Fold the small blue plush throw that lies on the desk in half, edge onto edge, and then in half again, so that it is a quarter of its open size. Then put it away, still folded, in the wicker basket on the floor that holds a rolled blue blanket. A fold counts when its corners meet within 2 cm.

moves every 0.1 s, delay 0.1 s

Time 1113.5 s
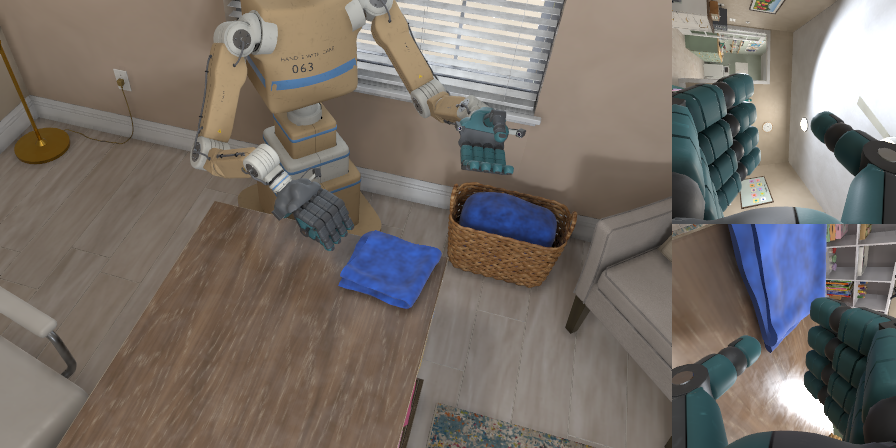C547 R499820532568557454542418461047t500462680i543535684m514535684r486535684l457535684e407822617 L598756544500470405514405529055t500542680i543461684m514461684r486461684l457461684e578814679

L499497502499500501500
hold
L499496503499501502500
L498494504498502504500
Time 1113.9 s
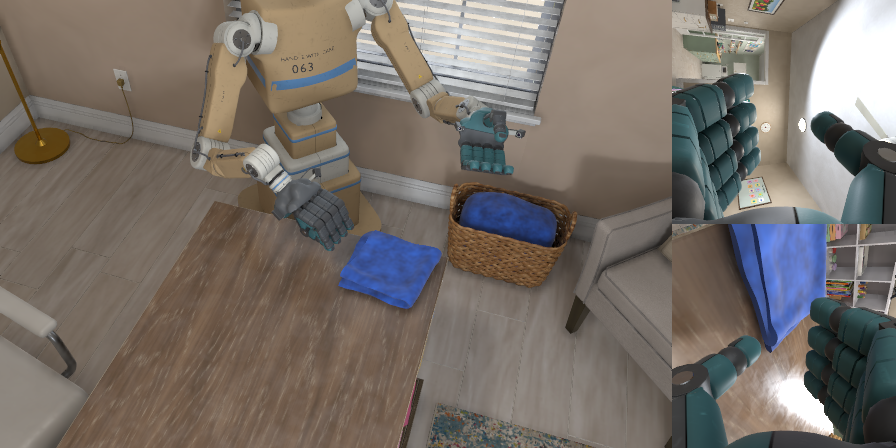C547 R499820532568557454542418461047t500462680i543535684m514535684r486535684l457535684e407822617 L598755544500469405516406530055t500542680i543461684m514461684r486461684l457461684e578814679

L498492504497503506500
L497491505497503507500
L497489506496504509500
L497488506495505511500
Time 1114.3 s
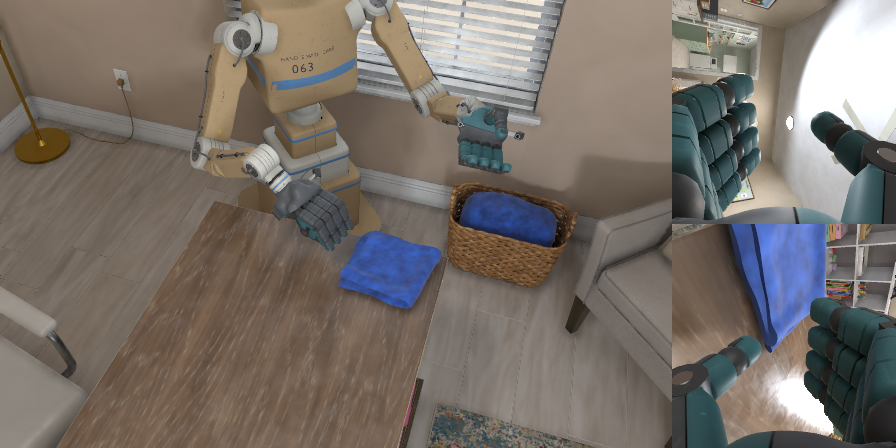C547 R499820532568557454542418461047t500462680i543535684m514535684r486535684l457535684e407822617 L597752545499465406528410534055t500542680i543461684m514461684r486461684l457461684e578814679

L498487507495505512500
L498486508495506513500
L499485509494507515500
L501485509493507516500
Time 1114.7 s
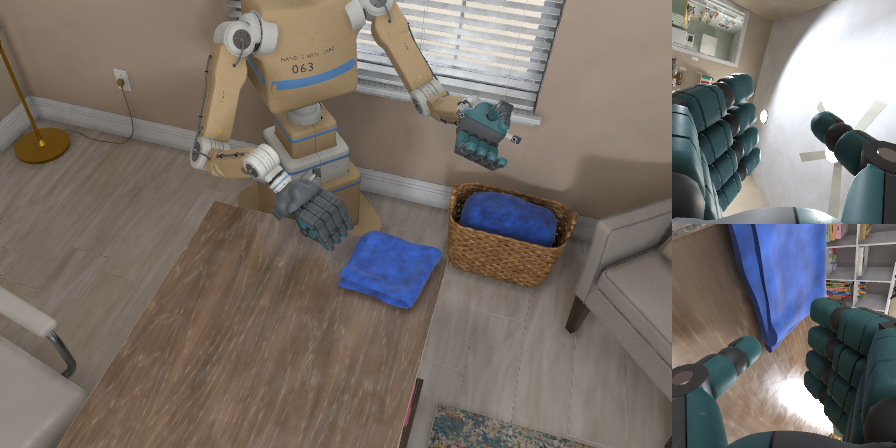C547 R499820532568557454542418461047t500462680i543535684m514535684r486535684l457535684e407822617 L597747548498457410549421537055t500542680i543461684m514461684r486461684l457461684e578814679

L503485509493507518500
L504485510494507519500
L505484511493508520500
L507486511493508522500
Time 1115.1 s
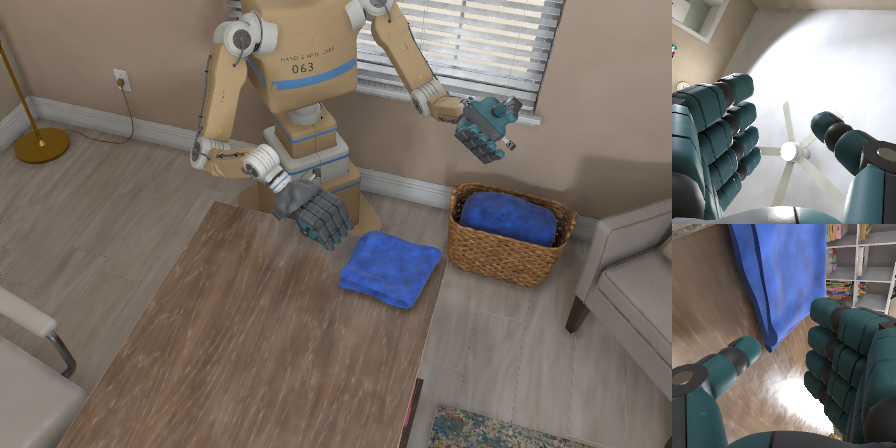C547 R499820532568557454542418461047t500462680i543535684m514535684r486535684l457535684e407822617 L599742550502449414573442536055t500542680i543461684m514461684r486461684l457461684e578814679

L509488510494508523500
L510489509494509524500
L511491509494509524500
L512493508495509525500
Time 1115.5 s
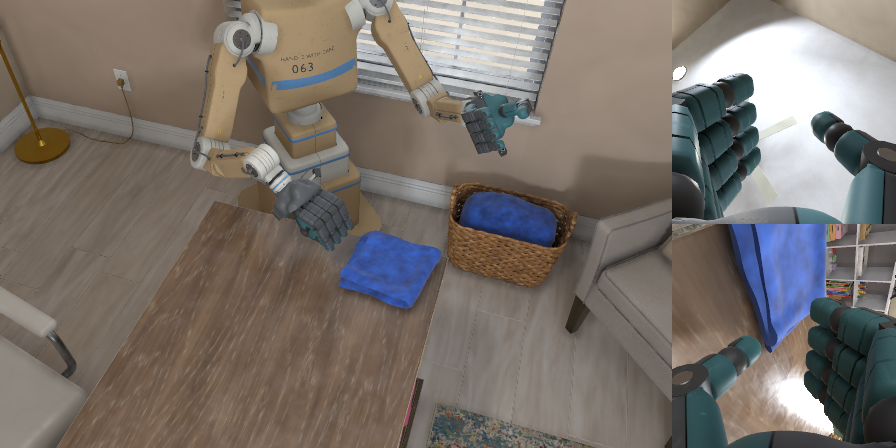C547 R499820532568557454542418461047t500462680i543535684m514535684r486535684l457535684e407822617 L604739553510444418593476528055t500542680i543461684m514461684r486461684l457461684e578814679

L512496507495509526500
L512498506496510526500
L511501505496511526500
L511503503497511526500
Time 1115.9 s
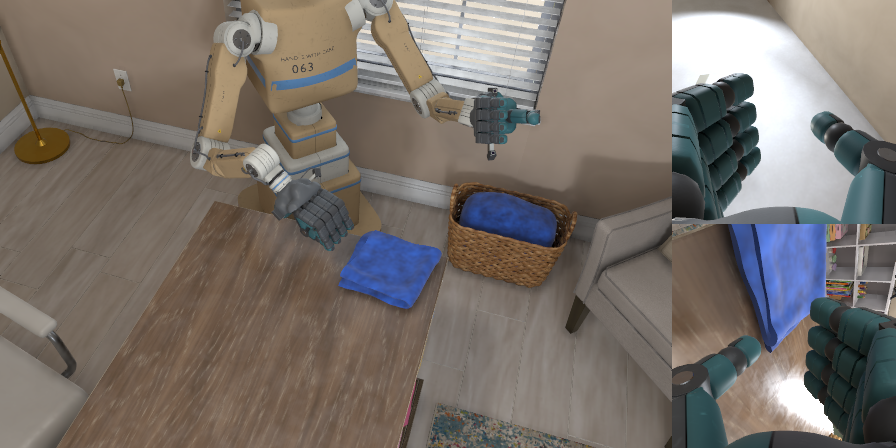C547 R499820532568557454542418461047t500462680i543535684m514535684r486535684l457535684e407822617 L610740553519445419598516512055t500542680i543461684m514461684r486461684l457461684e577814679

L509505501498511526500
L506507499499511526500
L504508499500512526500
L502509498500513525500
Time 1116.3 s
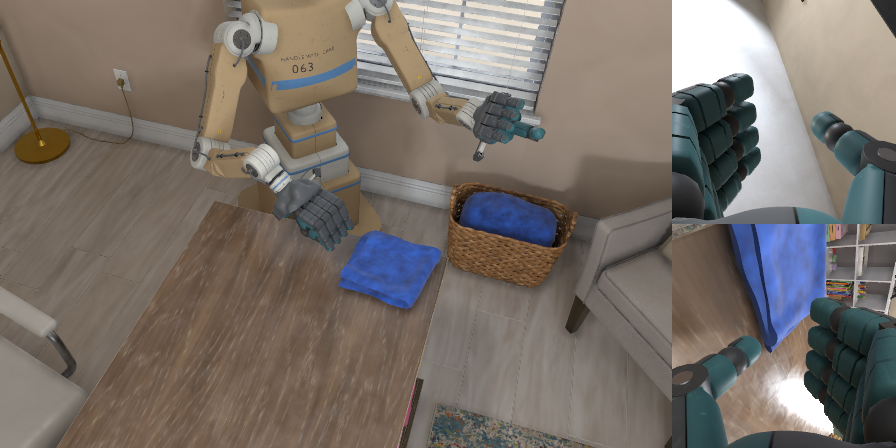C547 R499820532568557454542418461047t500462680i543535684m514535684r486535684l457535684e407822617 L614745552525452416585553496055t500542680i543461684m514461684r486461684l457461684e577814679

L501510496499513524500
L498512495499513523500
L495511495500513522500
L493510495500512521500
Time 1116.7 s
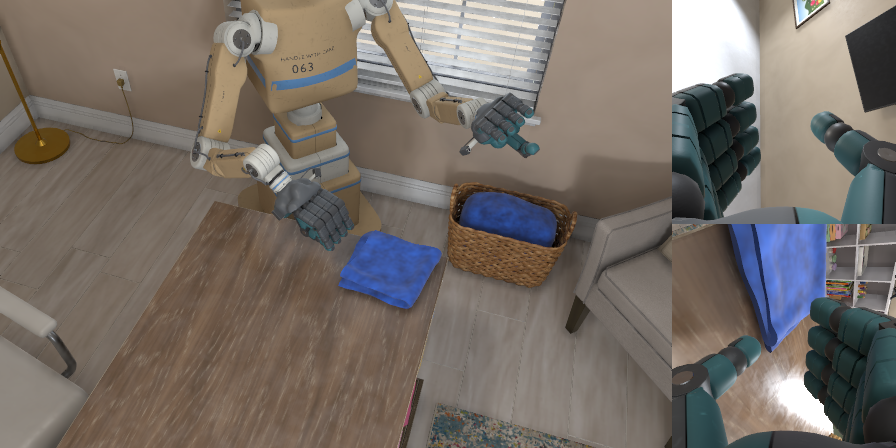C547 R499820532568557454542418461047t500462680i543535684m514535684r486535684l457535684e407822617 L613750549523461411558579481055t500542680i543461684m514461684r486461684l457461684e577814679

L491508496500512519500
L489506496500512518500
L488505497500512517500
L487504498500512516500
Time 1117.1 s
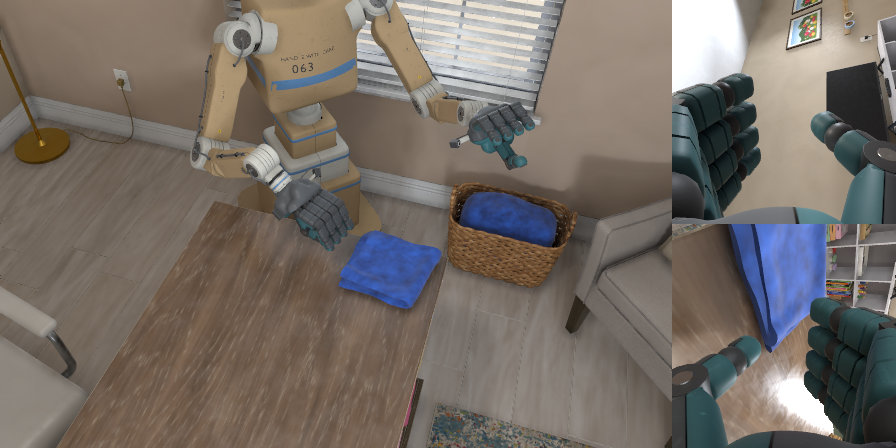C547 R499820532568557454542418461047t500462680i543535684m514535684r486535684l457535684e407822617 L608754546517466407530591472055t500542680i543461684m514461684r486461684l457461684e577814679

L487503499500511514500
L488501500500510512500
L488500501500509511500
L490499501500508510500
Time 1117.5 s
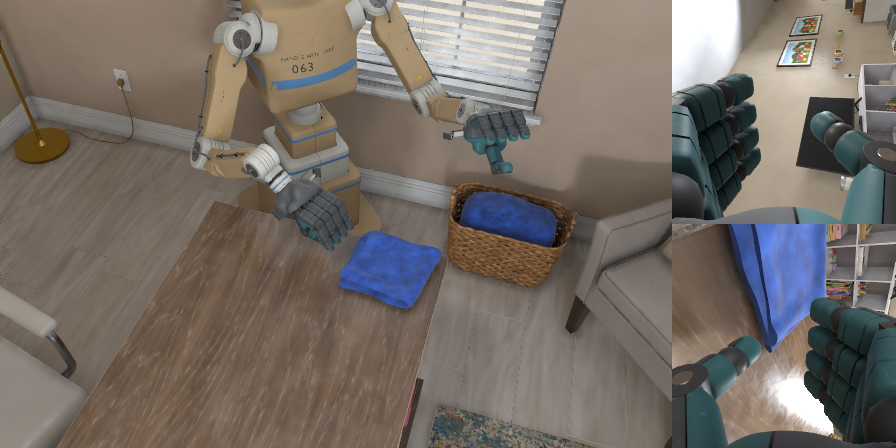C547 R499820532568557454542418461047t500462680i543535684m514535684r486535684l457535684e407822617 L603756545509469405507595470055t500542680i543461684m514461684r486461684l457461684e577815679

L491499501500507508500
L492498502500506506500
L493498502500505505500
L495498502500503504500
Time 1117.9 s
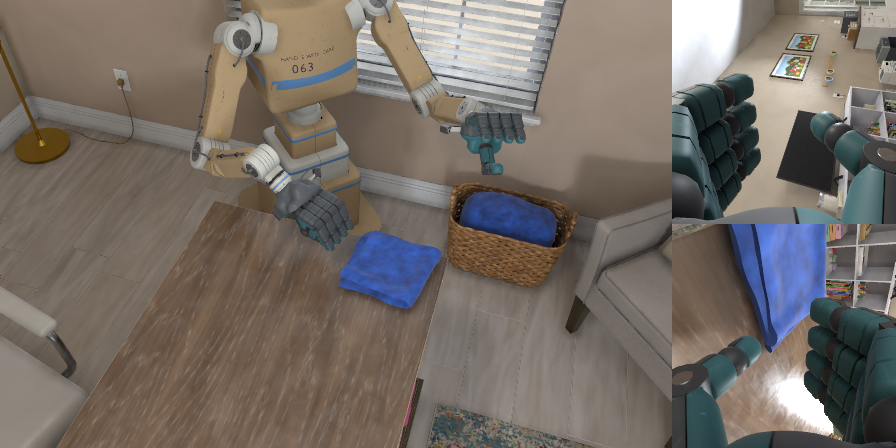C547 R499820532568557454542418461047t500462680i543535684m514535684r486535684l457535684e407822617 L600757545504470405494595470055t500542680i543461684m514461684r486461684l457461684e577814679

L497498502500502502500
L498497503500501501500
hold
hold
